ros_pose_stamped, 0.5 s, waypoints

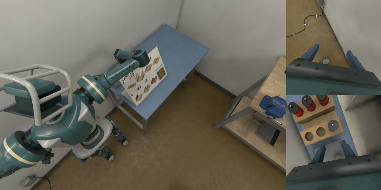R 192 -611 961, -6 -33 -94, -99 16 0, 53. L 225 383 667, 26 22 -94, 76 -65 5, 90. Base. Camera -418 -126 1975, 29 -31 -90, -75 -66 -2
right_pose: {position: {x: 0.1916, y: -0.6108, z: 0.9615}, orientation: {x: 0.639, y: -0.750, z: 0.109, w: 0.130}}
right_gripper: {position: 0.0531}
left_pose: {position: {x: 0.2249, y: 0.3829, z: 0.6668}, orientation: {x: -0.893, y: -0.415, z: -0.166, w: 0.048}}
left_gripper: {position: 0.0903}
base: {forward: 0.0000, left: 0.0000, turn_left: 0.000}

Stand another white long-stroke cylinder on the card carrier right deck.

right_pose: {position: {x: 0.1915, y: -0.5264, z: 0.9479}, orientation: {x: 0.666, y: -0.729, z: 0.109, w: 0.119}}
left_pose: {position: {x: 0.2249, y: 0.3830, z: 0.6672}, orientation: {x: -0.893, y: -0.415, z: -0.166, w: 0.048}}
base: {forward: -0.0006, left: 0.0000, turn_left: 0.000}
